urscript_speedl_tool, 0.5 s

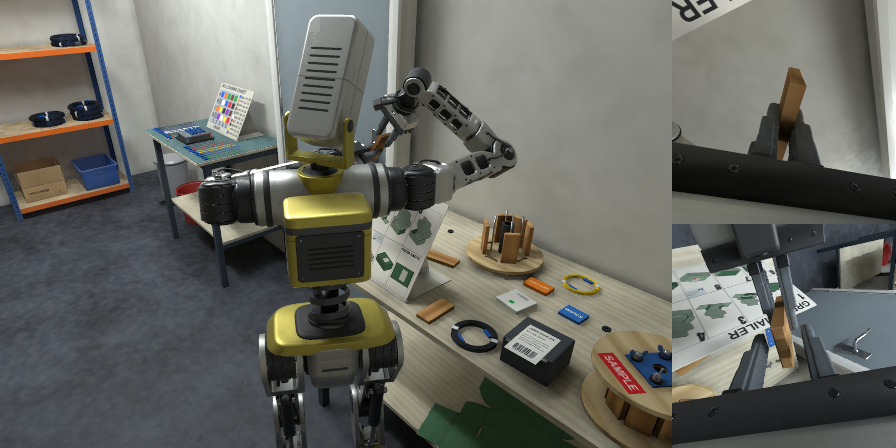R 130 406 1341, -35 82 45, -50 -57 65, 36. L 111 450 1364, 79 0 61, -50 -57 65, 11. Base. Camera 1620, -1 46 89, 100 2 0

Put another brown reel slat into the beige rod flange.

speedl(in_tool([0.000, -0.002, 0.002, 0.00, 0.00, 0.00]), a=5) # right
rq_move(171) # right
speedl(in_tool([0.000, 0.000, 0.000, 0.00, 0.00, 0.00]), a=5) # left
rq_move(254) # left
set_base([0.000, 0.000, 0.000])
